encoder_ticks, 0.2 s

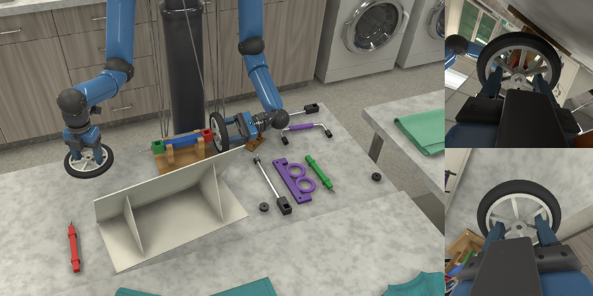R joints 27 19 95 0 -113 -1, 486 -424 117, 0 0 -100, -44 -90 0, 61. L joints 3 2 70 90 -89 94, 437 12 85, 8 -100 -1, 93 8 -37, 61. Torso joints 697. Base. Camera 1527 -279 1062, -71 19 -68, 26 96 0
2359,2259,3125,2051,758,2033,61,2083,2069,2849,3070,1041,3118,61,697,0,0,2048

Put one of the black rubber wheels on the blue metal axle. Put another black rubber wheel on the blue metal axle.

2359,2260,3126,2051,758,2033,45,2077,2069,2849,3070,1047,3118,45,697,0,0,2048
